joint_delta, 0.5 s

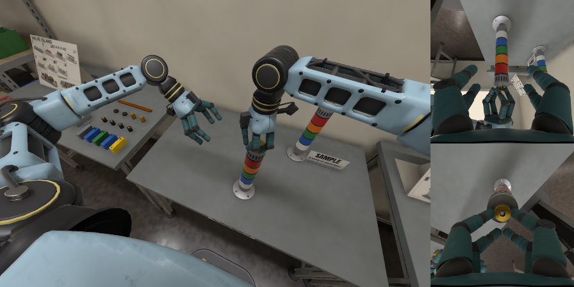R joints 102 7 -94 84 102 -89 -142, 441 53 342, 0 0 -100, -79 -62 -1, 23, tips 18 -19 131, 19 20 131, -19 9 128, -19 -9 128. L joints 62 73 -59 108 121 -71 -150, 448 201 336, 3 -70 -72, 100 4 0, 80, tips 19 48 131, 19 -48 131, -19 -48 131, -19 48 131. Torso joints 756. Base. Camera 123 34 711, 57 26 -78, 41 -91 0

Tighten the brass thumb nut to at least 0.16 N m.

R504483490465508504740485t500508498i500487496m500500500r500500500 L500499500499500499500501i500500500m500500500r500500500 B500500500
